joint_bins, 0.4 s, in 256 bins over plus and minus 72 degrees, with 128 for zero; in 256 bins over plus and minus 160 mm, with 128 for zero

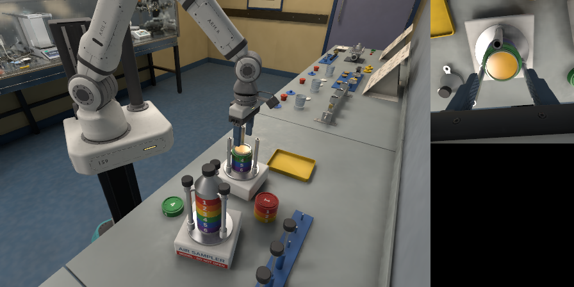R joints -50 26 113 0 41 25, 369 365 192, 0 0 -100, 42 -91 0, 66. Torso joints 556. Base. Camera 896 -47 613, -72 42 -56, 51 86 0

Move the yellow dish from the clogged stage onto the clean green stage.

128 134 130 128 120 128 152 128 128 128 128
